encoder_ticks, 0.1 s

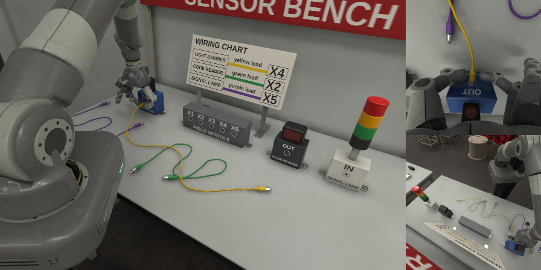R joints -73 54 22 79 -43 56 -55, 107 669 47, 5 6 -100, -81 58 0, 26, tips 0 -26 158, 30 112 167, 0 23 160, -30 112 167. Torso joints 811. Base. Camera 310 -327 568, 5 83 -56, 100 -5 3
1216,2666,2298,2948,1564,2686,1423,26,0,-26,158,30,112,167,0,23,160,-30,112,167,811,0,0,2048

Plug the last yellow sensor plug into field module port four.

1217,2665,2298,2949,1564,2686,1422,26,0,-26,158,30,123,158,0,23,160,-30,123,159,811,0,0,2048
